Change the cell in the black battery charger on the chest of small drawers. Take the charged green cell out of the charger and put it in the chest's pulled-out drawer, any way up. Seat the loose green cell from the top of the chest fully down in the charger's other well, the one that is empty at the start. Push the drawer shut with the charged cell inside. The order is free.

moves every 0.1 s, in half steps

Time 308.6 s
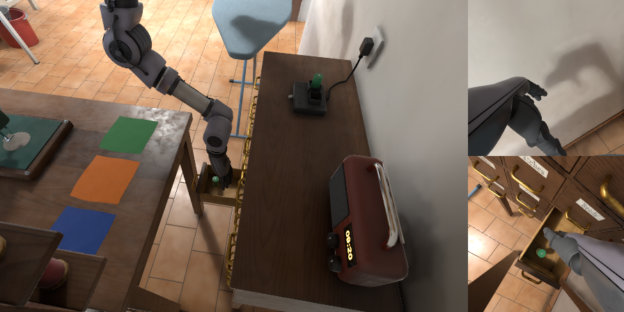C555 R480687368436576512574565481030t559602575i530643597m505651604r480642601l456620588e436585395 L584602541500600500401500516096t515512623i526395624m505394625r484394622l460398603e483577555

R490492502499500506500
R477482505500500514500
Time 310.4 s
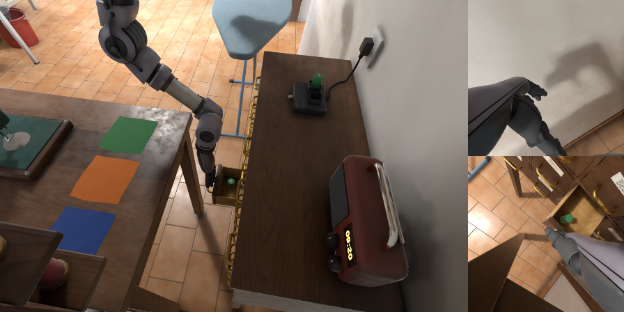C555 R466689371426568502566573484029t556604574i530644597m505652603r480645598l456620588e432585399 L584602541500600500401500516096t515512623i526395624m505394625r484394622l460398603e483577555

R548524489497496465500t501500500m500504496
R550526487497496465500
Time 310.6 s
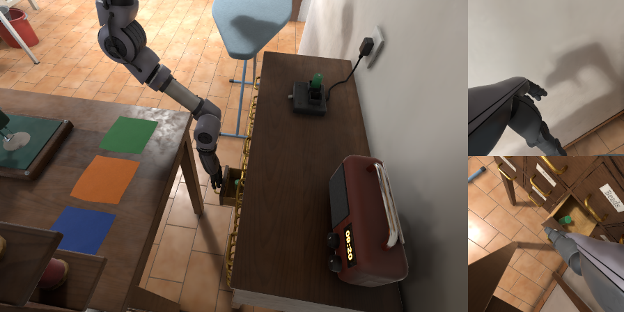C555 R471692370435576500575564484030t557603574i530644597m505653602r480645598l456620588e432585399 L584602541500600500401500516096t515512623i526395624m505394625r484394622l460398603e483577555

R557528486499498465500m500503497
R559528484501498466500m500503496
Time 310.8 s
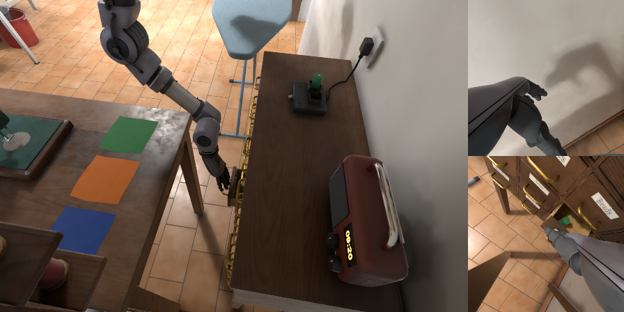C555 R478696368445583500583554485030t557604574i530644597m505653602r480645598l456620588e434585398 L584602541500600500401500516096t515512623i526395624m505394625r484394622l460398603e483577555

R557526484501498466500t499500500m500503495
R547524485501498468500t499500500m500503496
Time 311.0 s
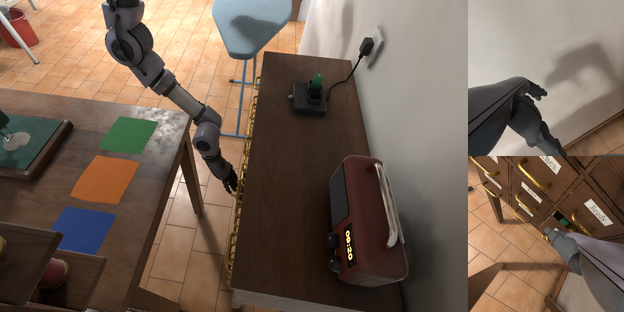C555 R484699366456590500589544486029t556604574i530644597m505653603r480645598l456620588e437585397 L584602541500600500401500516096t515512623i526395624m505394625r484394622l460398603e483577555

R530518488500500474500m500503496
R517514492499500482500m500504494
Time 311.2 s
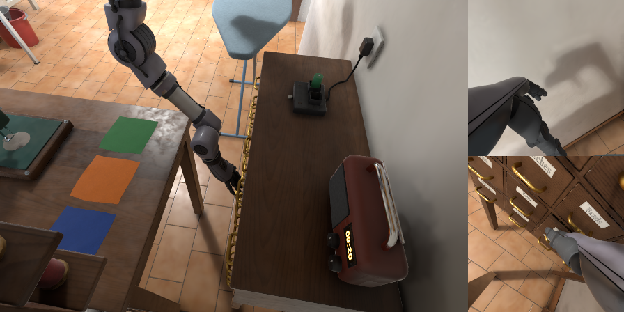C555 R487701365463593500592536486029t556604574i530644597m505653603r480645598l456620588e438585396 L584602541500600500401500516096t515512623i526395624m505394625r484394622l460398603e483577555

R511508496500500488500
R512502498m500504494
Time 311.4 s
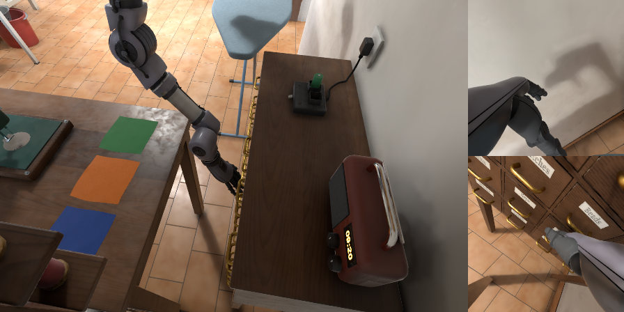C555 R488702365467594500593533486029t556604574i530644597m505652604r480645598l456620588e439585396 L584602541500600500401500516096t515512623i526395624m505394625r484394622l460398603e483577555

R514500498m500504493
R514500498
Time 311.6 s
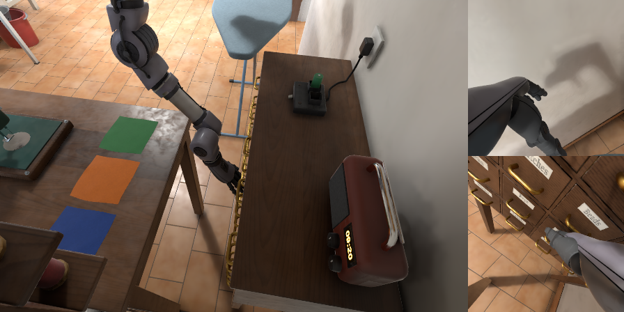C555 R489702365467594500593533486029t556604574i530644597m505652604r480645598l456620588e440586395 L584602541500600500401500516096t515512623i526395624m505394625r484394622l460398603e483577555

R512500498m500505492
R510500498m500505492
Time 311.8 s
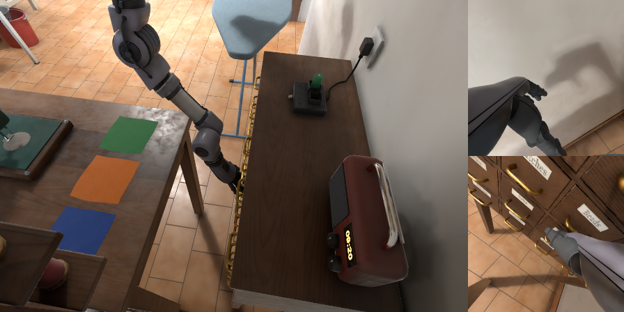C555 R490702365467594500593533486029t556604574i530644597m505653604r480645598l456620588e441586395 L584602541500600500401500516096t515512623i526395624m505394625r484394622l460398603e483577555

R508498499m500505491
Rm500506490
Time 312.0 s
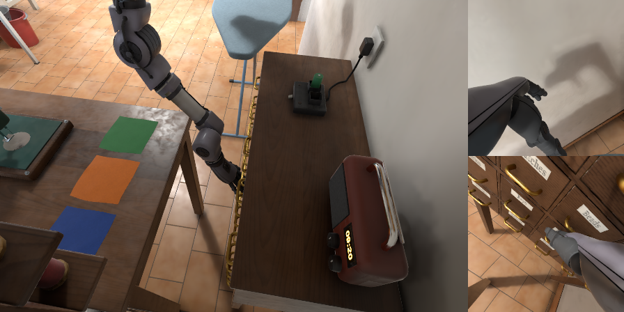C555 R491702365466594500593533486029t556604574i530644597m505653603r480645598l456620588e442586395 L584602541500600500401500516096t515512623i526395624m505394625r484394622l460398603e483577555

Rm500507488
Rm500507487
R504498501500500500500m500508486
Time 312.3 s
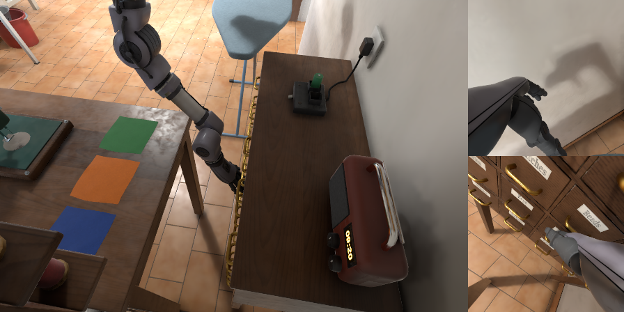C555 R490702365466594500593533486030t556604574i530644597m505654602r480645598l456620588e442586395 L584602541500600500401500516096t515512623i526395624m505394625r484394622l460398603e483577555

R492486501501500504500m500509484
R473470504502500510500m500505490
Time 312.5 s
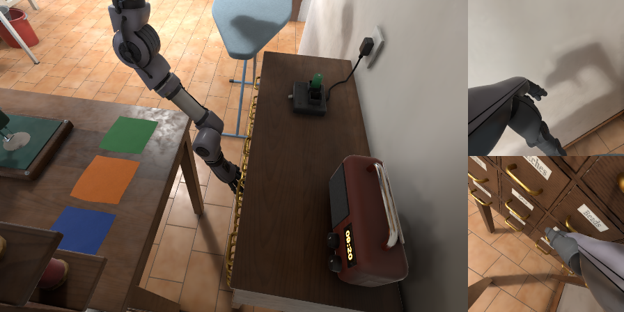C555 R490701365465594500593535486031t556604574i530644597m505656596r480645598l456620588e440586395 L584602541500600500401500516096t515512623i526395624m505394625r484394622l460398603e483577555

R450454507502500516500m500505491
R442440510501500518500
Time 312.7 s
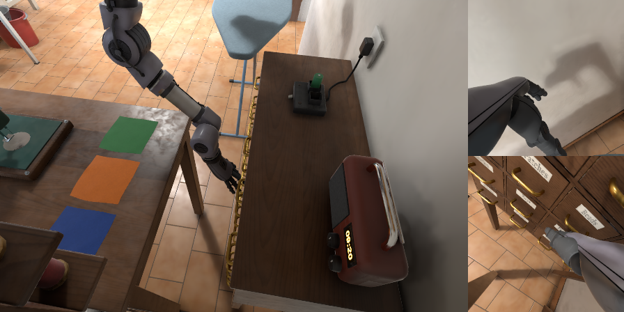C555 R485696366459591501590541486033t556604574i530644597m505659590r480645598l456621588e433585396 L584602541500600500401500516096t515512623i526395624m505394625r484394622l460398603e483577556

R444426508503500521500m500499503
R455416505503500519500m500496510
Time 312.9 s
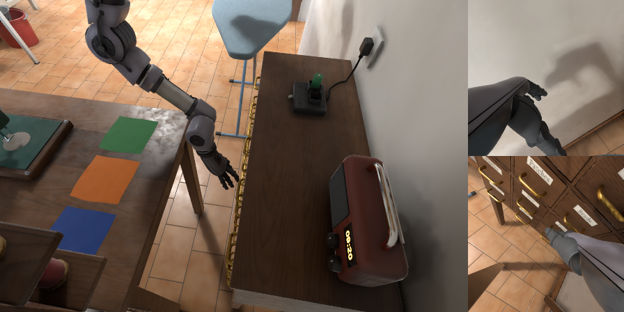C555 R478688367453588502587547487033t556604574i530644597m505661588r480645598l456621587e425582395 L584602541500600500401500516096t515512623i526395624m505394625r484394622l460398603e483577556

R469412504504500515500m500495511
R477416503504500513500m500496507
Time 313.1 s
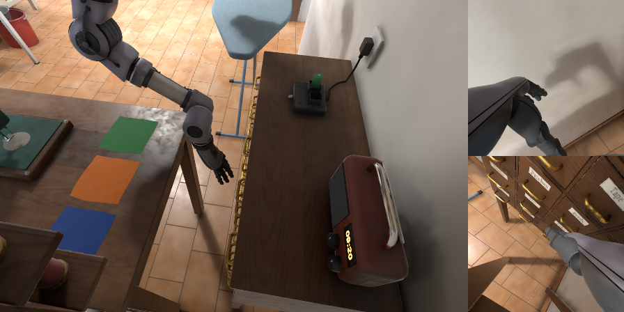C555 R475678367449586502585551487032t556604574i530644597m505658596r480645598l456621587e417579394 L584602541500600500401500516096t515512623i526395624m505394625r484394622l460398603e483577556

R484434502502500510500m500496506
R488454500501500508500l500502497
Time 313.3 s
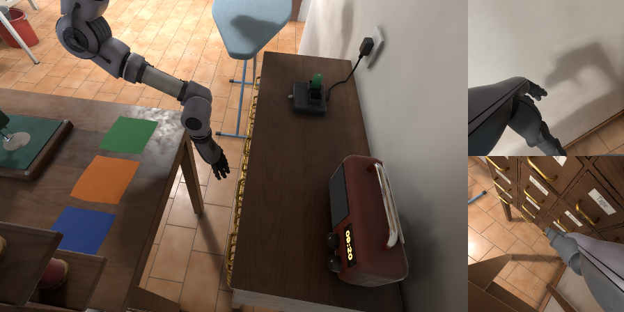C555 R473671367446584503583554488031t556604574i530644597m505655599r480645598l456621587e413577392 L584602541500600500401500516096t515512623i526395624m505394625r484394622l460398603e483577556

R492476501501500506500
Rm500499501
